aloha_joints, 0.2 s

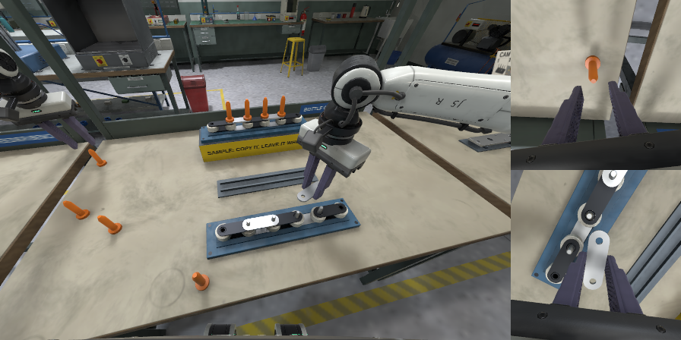R joints 100 39 -92 110 -82 91 -54, 419 -147 97, 0 0 -100, 82 57 0, 28. L joints 93 50 -85 38 82 -82 13, 610 580 101, 23 11 -97, -43 90 0, 38. Torso joints 330. Base. Camera 151 0 449, 69 0 -72, 0 -100 0
[1.630, 0.877, -1.478, 0.662, 1.425, -1.432, 0.232, 0.30, 1.744, 0.688, -1.609, 1.917, -1.423, 1.592, -0.944, 0.22, 0.330, 0.000, 0.000, 0.000]

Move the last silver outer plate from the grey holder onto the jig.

[1.630, 0.876, -1.478, 0.661, 1.425, -1.432, 0.232, 0.30, 1.755, 0.699, -1.607, 1.969, -1.406, 1.594, -0.754, 0.13, 0.330, 0.000, 0.000, 0.000]
